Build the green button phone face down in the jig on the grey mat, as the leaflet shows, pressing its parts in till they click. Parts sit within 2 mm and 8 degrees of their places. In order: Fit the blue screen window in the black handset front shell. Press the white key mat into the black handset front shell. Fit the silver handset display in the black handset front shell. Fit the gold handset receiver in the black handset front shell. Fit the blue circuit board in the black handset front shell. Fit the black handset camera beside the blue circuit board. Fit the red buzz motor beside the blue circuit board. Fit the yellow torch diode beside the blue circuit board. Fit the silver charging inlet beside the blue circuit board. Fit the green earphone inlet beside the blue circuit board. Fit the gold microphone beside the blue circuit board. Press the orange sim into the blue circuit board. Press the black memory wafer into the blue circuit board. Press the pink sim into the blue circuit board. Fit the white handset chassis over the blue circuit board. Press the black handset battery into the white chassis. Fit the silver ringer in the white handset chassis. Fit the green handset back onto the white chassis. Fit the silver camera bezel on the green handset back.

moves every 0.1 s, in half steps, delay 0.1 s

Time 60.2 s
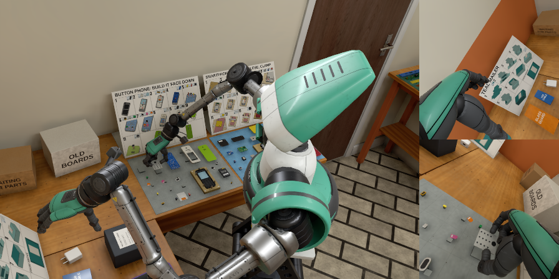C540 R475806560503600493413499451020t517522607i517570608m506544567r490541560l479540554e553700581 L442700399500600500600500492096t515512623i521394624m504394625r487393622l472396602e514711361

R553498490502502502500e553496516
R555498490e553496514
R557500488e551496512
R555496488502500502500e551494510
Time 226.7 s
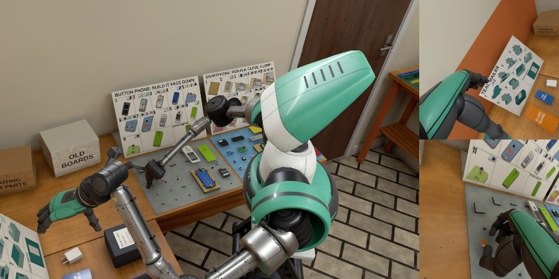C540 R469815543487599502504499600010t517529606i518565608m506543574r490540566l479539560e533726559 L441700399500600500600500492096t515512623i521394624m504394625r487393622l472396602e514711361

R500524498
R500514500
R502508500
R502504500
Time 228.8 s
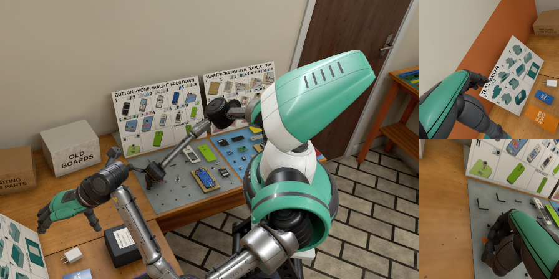C540 R468819543487599499503502600000t517537605i519555607m507543568r490540561l479540555e534727559 L442700399500600500600500492096t515512623i521394624m504394625r487393622l472396602e514711361

R500496500t500502500m500501498
R500492500i500498500l500500499
R500490500r499501499
R500490500t500500501i500499501m500499508r500499507l500499506
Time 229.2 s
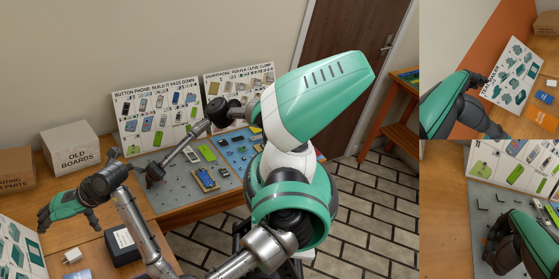C540 R468818543487599499503502600000t517538605i519553607m507544566r490541559l478540554e534727559 L442700399500600500600500492096t515512623i521394624m504394625r487393622l472396602e514711361

R502488500t500503501i500498501r500499507
R502488500
R500490500t500504501
Rt500500499i500498499
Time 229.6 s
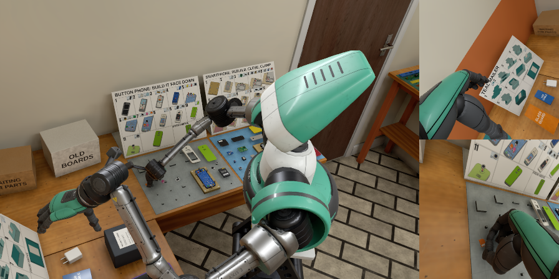C540 R468816543487599499503502600000t517540607i519553608m507543574r490540566l478539560e534726560 L442700399500600500600500492096t515512623i521394624m504394625r487393622l472396602e514711361

Rt501503498i501496497m500501498r500500498l500500498
R500498500m500500497r500500497l501500497
Ri501496498m500500497
Rt500503499m500500497r500500497l501500497
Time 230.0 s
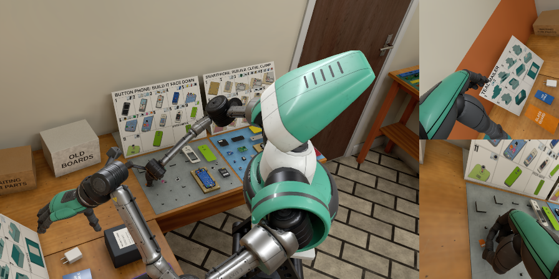C540 R468816543487599499503502600000t518540606i519552607m507543572r490540564l479539557e534726560 L442700399500600500600500492096t515512623i521394624m504394625r487393622l472396602e514711361

Rm500500497r500500497
hold
R500498502502500498500t500500499i500501499m499500500r499500500
R500496502506500498500t500494500i499508500m499500503r500500502l500500502
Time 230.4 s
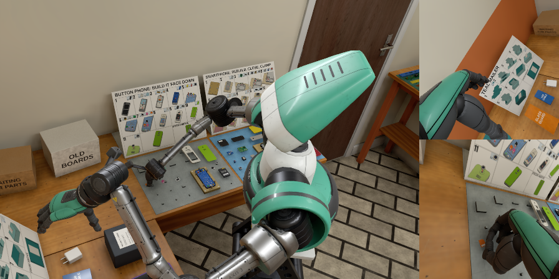C540 R468816543487599499503501600000t517540606i520551608m507543569r490540561l479539555e534726560 L442700399500600500600500492096t515512623i521394624m504394625r487393622l472396602e514711361

Rt500490500i498513500m500500505r500500504l500499503
Rt500490501r500501503l500500502
Rr500500502l500500502
Rm500500501r500500502
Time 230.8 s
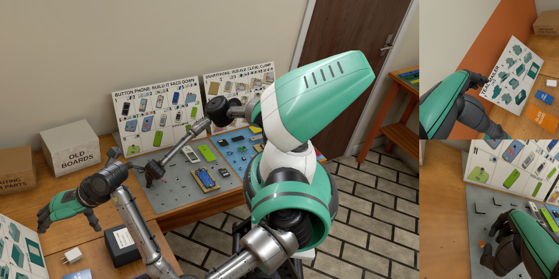C540 R468815543487599502503499600009t517530606i518564608m507543574r490540565l479539558e534726560 L441700399500600500600500492096t515512623i521394624m504394625r487393622l472396602e514711361

R500498500500498500500t500501500i500499500l500500502
R500498500500492500500t500503499i500497499m499500500r499500500l500500501
R502498500500484500500t500502500i500498500r499500500
R502500502500474502500t500503499i500498499r500500499
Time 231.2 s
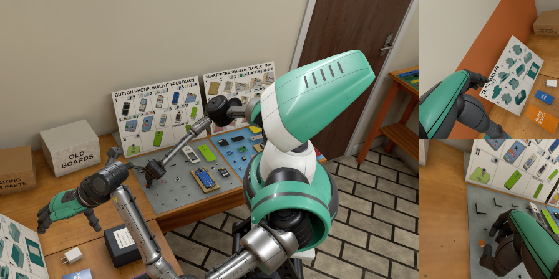C540 R468815543487599501498499600006t517531606i518562607m506543574r490540566l478539559e534725561 L441700399500600500600500492096t515512623i521394624m504394625r487393622l472396602e514711361

R500500502500466502500t500500501i500500501m500500501r501500500e514482523
R500500502500462502500t500499500
R498498502498462502500
R500500502498462502500 L500500500
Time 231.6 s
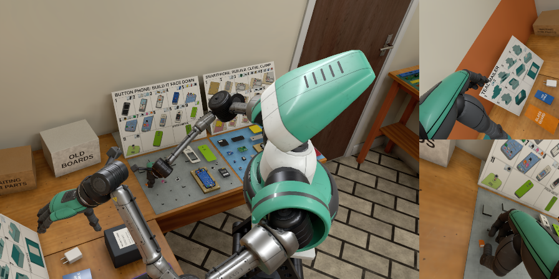C540 R468815543486599497472499596007t517531606i518563608m506543574r491540566l479539559e538722566 L442700399500600500600500492096t515512623i521394624m504394625r487393622l472396602e514711361

R500500500500462502500
R500500500500462502500
R498498502498462502500
R500498502498462502500
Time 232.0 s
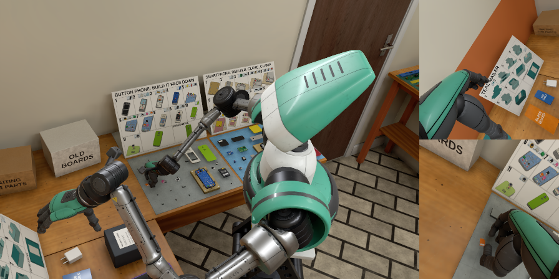C540 R468815543486599493448499585007t517531606i518563608m506543574r491540566l479539559e542719570 L441700399500600500600500492096t515512623i521394624m504394625r487393622l472396602e514711361

R498498502498460502500e517480519
R498500502498460502500
R498500502498462502500
R500500502498462502500
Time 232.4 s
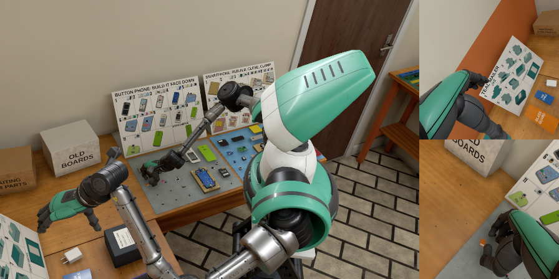C540 R468815543488599488426499567007t517531606i518563608m506543574r491540566l479539559e546716574 L441700399500600500600500492096t515512623i521394624m504394625r487393622l472396602e514711361

R498498502498462502500
R498498502498462502500
R498500500498462502500
R498500502498462502500
